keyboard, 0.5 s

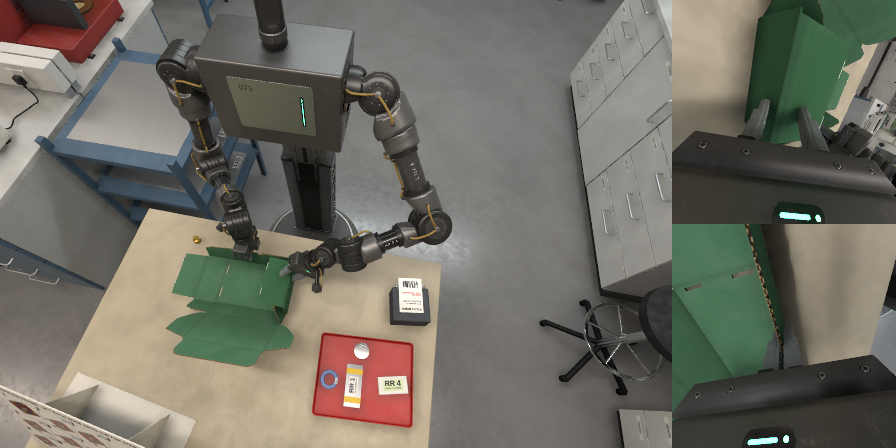R -301 1130 440, -3 99 -15, 15 16 98, 3. L -154 1089 356, -66 75 -9, -75 -65 11, 40. Base. Camera 2036, 0 89 45, 100 0 0

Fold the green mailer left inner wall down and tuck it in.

R> d1 w3 k3 j1 z41 L> x1
